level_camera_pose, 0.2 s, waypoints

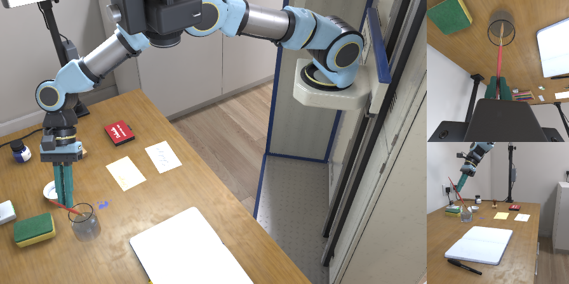R -343 710 553, 0 83 -56, 100 -1 0, 6. Camera 896, 0 69 73, 100 1 0
R414677388500583444600499500006

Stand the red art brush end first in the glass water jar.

R414684390500583444600499500000
